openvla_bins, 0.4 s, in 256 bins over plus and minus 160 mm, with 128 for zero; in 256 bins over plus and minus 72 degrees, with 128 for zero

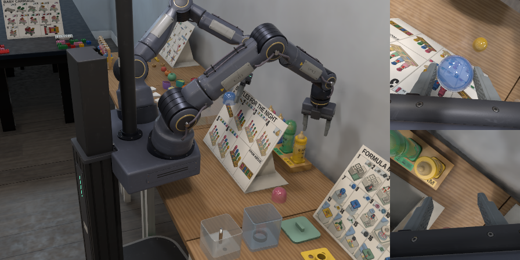R 455 -1 1604, 5 80 60, 88 24 -41, 69. L 141 -130 1719, -31 94 13, -75 -33 57, 56. Base. Camera 954, 3 -88 -47

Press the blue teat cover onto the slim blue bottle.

102 158 69 138 135 125 160 128 128 128 128 128 128 108 128 128 128
